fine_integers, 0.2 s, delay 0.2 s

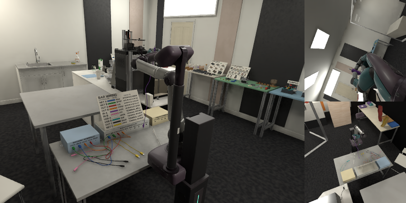R 523 -166 776, 68 -64 37, -69 -73 0, 0, tips 18 36 106, 18 56 108, 6 45 62, -10 43 55, -22 42 51. Base. Camera -656 796 901, 73 -59 -34, -62 -78 4
52346,-16585,77594,13837,-5508,20369,0,1755,3570,10626,1840,5628,10843,602,4504,6238,-1017,4342,5542,-2197,4197,5068,0,0,0

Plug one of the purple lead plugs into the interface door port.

52362,-16623,77884,13768,-5416,20446,33,1874,4371,10224,1961,4828,10339,602,4430,6309,-1029,4368,5501,-2155,4196,5076,3,3,0
